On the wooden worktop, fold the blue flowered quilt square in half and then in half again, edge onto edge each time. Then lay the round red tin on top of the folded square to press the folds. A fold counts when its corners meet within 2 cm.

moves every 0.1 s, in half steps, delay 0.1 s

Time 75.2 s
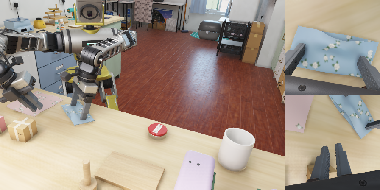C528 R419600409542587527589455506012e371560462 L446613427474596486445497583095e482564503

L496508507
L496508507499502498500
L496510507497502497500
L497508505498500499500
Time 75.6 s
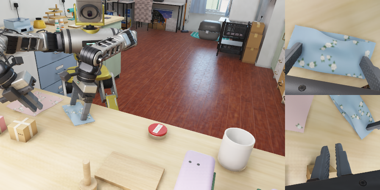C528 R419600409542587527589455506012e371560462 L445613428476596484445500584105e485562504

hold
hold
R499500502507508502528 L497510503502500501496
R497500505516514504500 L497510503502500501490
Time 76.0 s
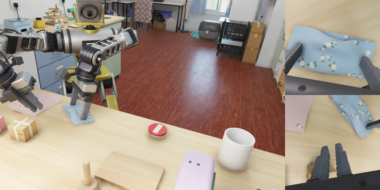C528 R419600409542587527589455506013e372560462 L445614428476596484445500583105e486561504

R499500504518518505500 L499510502502500499490
R499500504518518505500 L498510501502500499490
R497500505518518505500 L498510501502500499490
R499500504518518505500 L498510501502500501490
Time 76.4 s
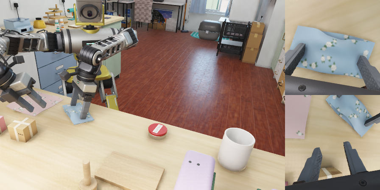C528 R418600411543584533590459488040e375562461 L445614428476596484445500583086e485562504

R500500506518518505500 L499510502502500501490
R499500504518518505500 L499510502502500499490
R497500505518518505500 L499510502502502499490
R499498504518518505500 L499510502502502499490
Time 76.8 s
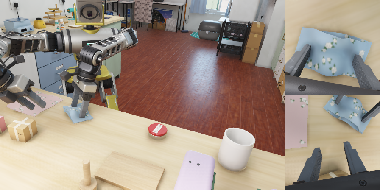C528 R418600412544581538589465471040e377563460 L445614428476596484445500583067e486561504

R499498504518518505500 L498510501502500501490
R502500506518516503500 L498510501502500501490
R499500504518516503500 L498510501502500499490
R499500504518518505500 L499510502502500499490
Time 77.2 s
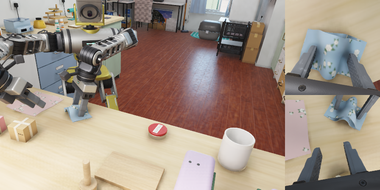C528 R418599413547577543586473456040e379565460 L445614428475596484445500583047e485562504

R501500504518518505500 L499510502502500499490
R499500504518518505500 L499510502502500501490
R499500504518518505500 L498508501502500499490
R499498504518518505500 L498506501502500499490
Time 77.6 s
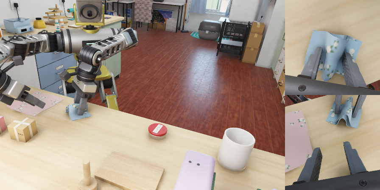C528 R418599414550573546579483442040e380567459 L445614428475596484445500583028e485562504

R499498504518518505500 L498504501502502499490
R499498504518518505500 L498502501501502502490
R499498504518518505500 L497496503501500502491
R499498504516516504500 L499490502500500500491
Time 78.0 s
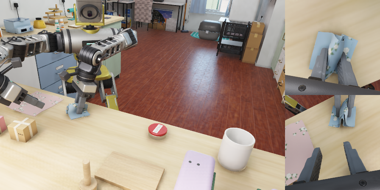C528 R418598415553569549571495430040e379568459 L445613428475596484445499584011e485562504

R499500502511510501500 L505470505500500500495
L510454506498504501495
L511460501488522501500
L507478496478544502500
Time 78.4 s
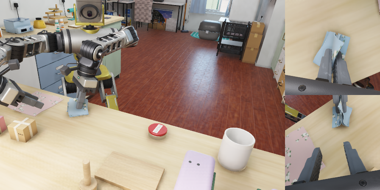C528 R418598416555566550567500426040e378568459 L446607429475595484448501585005e489557505

L506488490472558504500e541492507
L504492491470562504500
L502492491468562505500
R504500501 L504494491468562505500
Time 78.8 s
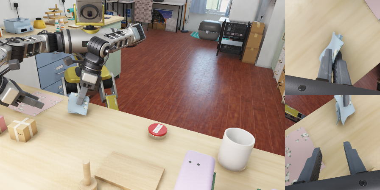C528 R417598416555567550567500426040e378568459 L447604427463590476492522597005e497557506

R528504503 L504494491468564505500
R549506505 L502492493468564505500
R562508506 L503492495468564505500
R562508506 L505494495468562505490
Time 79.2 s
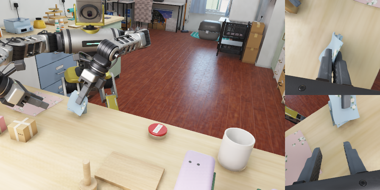C528 R424599416555567550567500426040e380568459 L448602426450583476529542586005e502563505

R564510505 L503494495468562505500e490522494
R560508506 L503494495470560504500
R536504504 L501496498480538501500
R513502501 L500500500492514500500
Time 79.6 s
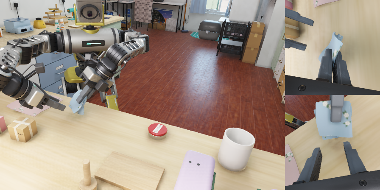C528 R437601418555567550567500426040e386569459 L449601425438577483558559556005e499567504

hold
hold
R500500500
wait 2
R500498500
hold
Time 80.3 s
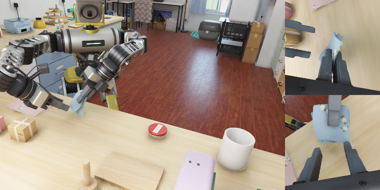C528 R438601418555567550567500426040e387569459 L449601425438577483559560554005e499567504

hold
hold
R518500505 L511506487489502511500
R536500511 L520512476478502525500
R547500514499500502500e511488501 L525520487478502527500
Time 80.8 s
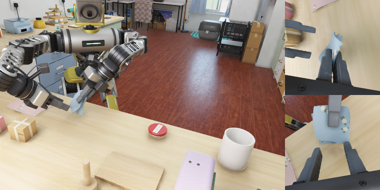C528 R440601418555567550567500426040e387569459 L450602423434572480557565550005e504571504

R547502512e518488503 L518524505483500519500
R543502513 L520524519491500511500
R543506513 L527526522
R536514517 L525528522
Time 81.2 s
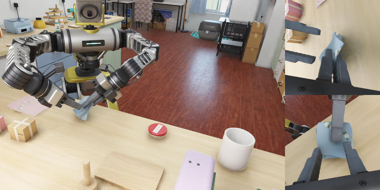C528 R450601421555567550567500426040e391567460 L455607424426561473548577543005e517578509

R529522521 L520526519
R514516515 L513518511
hold
R500500500
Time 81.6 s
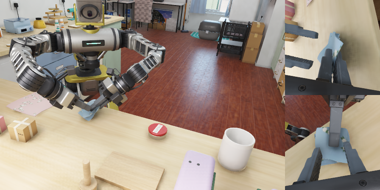C528 R455604425555567550567500426040e388567459 L458611427426561473548577543005e521580511

hold
R501502502
R502518508
R501534512 L500500500500500500513
R501542510 L501496502
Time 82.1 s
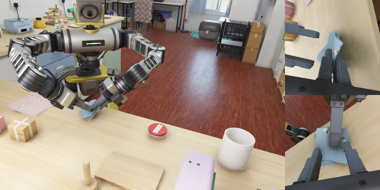C528 R455607426555567549567500426040e386568459 L458611427426561473548577543005e521580511

R501538504 L501492502
R500522500
hold
hold
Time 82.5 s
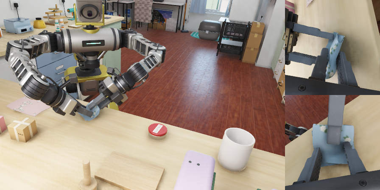C528 R455612426556567549567500426040e385570459 L458610428426561473548577543018e521579511

hold
hold
Re502502499 L507490504e510488506
L513482511e517482510
R500510500 L526474520
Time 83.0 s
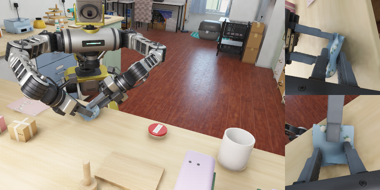C528 R455612426556567549567499426040e385570459 L460608429426561473548577543018e523577512

L533472528500500500500
L541466534
L544466531502496501511
L549472503511474511500
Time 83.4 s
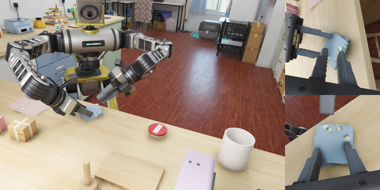C528 R455612427556567550567500426040e385570459 L468601435426561472547577543019e532574518

L552482471521450523520
R498510499 L554490454526438528500e523492523
L555490452528436527510e515482517
L557490451526434528500e512476515
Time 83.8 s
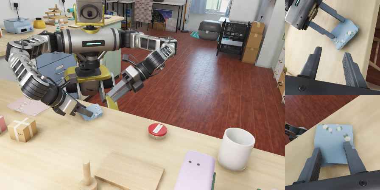C528 R455612427556567550567500426041e385570459 L479598428431555453510572569049e537572523

L561494452526434528511e510478514
L560496454526434528500e504472507
L560500454529434529510e494466502
L560502454527434530500e484456496
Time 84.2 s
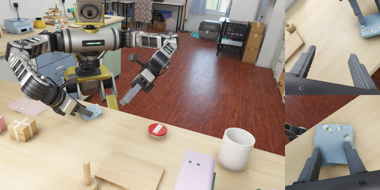C528 R455612427556567550567500426041e385570459 L492597418448554434461554575070e538566525

L561504456526434528511
L561506456528436527500
L563510458528436527504
L562512460528434527500
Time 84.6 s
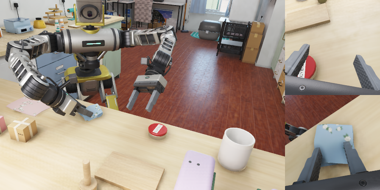C528 R455612427556567550567500426040e385570459 L505598409470559425421528554085e531558521

L560512461526434528500
L556512464526438526500
L553516467525442522495
L537526477517458516500
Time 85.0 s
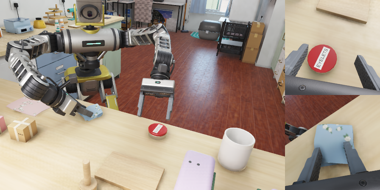C528 R455612427556567550567500426041e385570459 L517600402491570429401504516084e518559513

L514546490
L503554497502496501500
L499548498
L499530498500500500500
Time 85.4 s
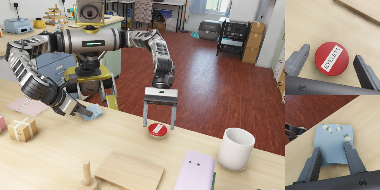C528 R455612427556567550567500426040e385570459 L519610400495572431400500508080e516565510

L500514500
hold
hold
L500500500500500500470
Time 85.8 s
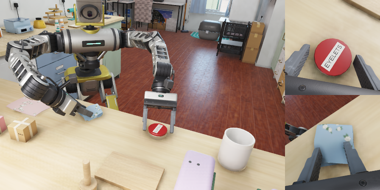C528 R455612427556567550567500426040e385570459 L519611400495572430400500508080e517565510

L498502501
L499502502502498499500
hold
L498498501
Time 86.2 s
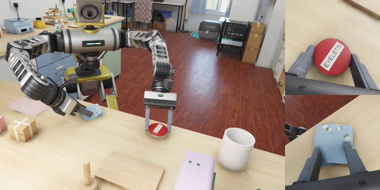C528 R455612427556567550567500426041e385570459 L519611401495572431400500507062e517564510

L490476503500504500500
L477452508500508500500
L443448528500520500500e516440527
L408460548500532500500e525432537
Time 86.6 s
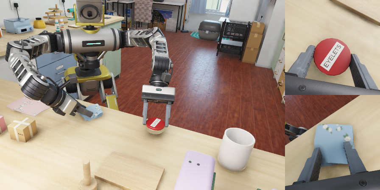C528 R455612427556567550567500426040e385570459 L513604404490572431401500514062e519557513

L394478558501538502500e527448536
L393492556501540502500
L396500553500542500500
L398504551500542500500
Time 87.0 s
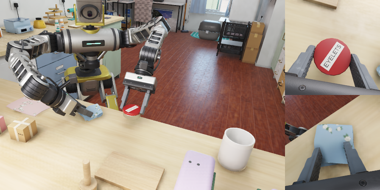C528 R455612427556567550567500426041e385570459 L491601416472572436409500541062e523549520

L400506550501542502500
L402508552502542501500
L402506552502542499500e499506496
L408506548500538500500e494504493
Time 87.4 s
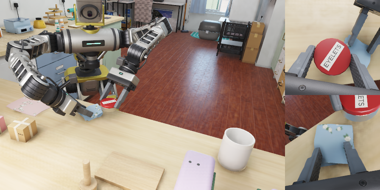C528 R455612427556567550567500426040e385570459 L467602428452572450428500569062e525550520

L442504531501524502500
L480502512
L500502500500502500500
hold
